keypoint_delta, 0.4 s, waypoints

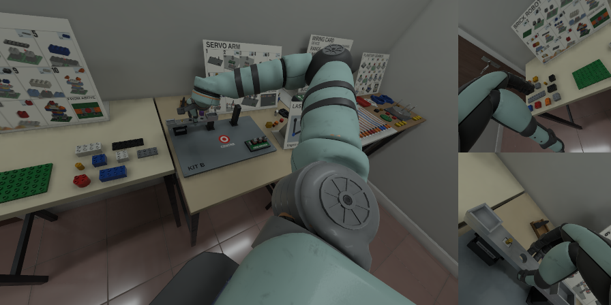R -68 391 481, 2 100 5, -44 -3 90, 23, tips 13 18 104, 18 53 105, 4 54 105. L -448 159 -24, 0 100 0, 75 0 -67, 81, tips 13 10 103, 18 -89 104, 3 -90 105. Base. Head -49 41. Camera 1261, 14 75 64, 98 -19 0

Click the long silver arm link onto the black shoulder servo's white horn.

R500496501494500512507501485t502518495i499488496m499494498 L500500501499500500499500500 B500500500
